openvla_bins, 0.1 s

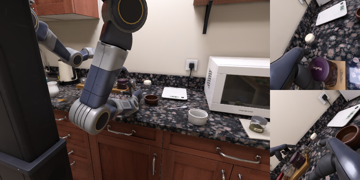R -32 5 934, -50 -21 84, 86 -18 47, 96, tips 15 -12 123, 24 105 124, 6 106 125, -10 40 66, -22 39 60. L -102 -83 1146, 1 95 32, -95 10 -28, 67, tips 16 -7 125, 24 -90 125, 7 -87 125, -10 -43 56, -22 -42 51. Base. Camera 409, -1 -94 -35

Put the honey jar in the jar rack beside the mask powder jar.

128 128 128 128 128 128 255 128 128 128 128 128 128 128 128 128 128 128 128 128 128 128 128 129 129 128 128 128 137 128 128 128 128 128 128 128 128 128 128 128 128 128 128 128 128 128 128
